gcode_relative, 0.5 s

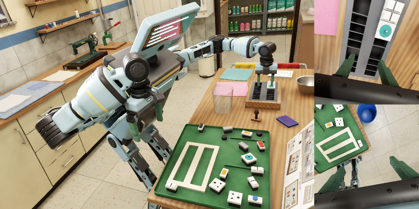R 380 -359 337, 0 0 -100, 0 -100 0, 110. L 511 525 106, 0 2 -100, 97 23 0, 58. Base. Camera 828 -805 757, -58 66 -48, 79 59 -16

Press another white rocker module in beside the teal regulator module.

T2 G91 G1 X-23.0 Y-116.2 Z-0.1 A-0.3 B-0.3 C1.7 S57.8
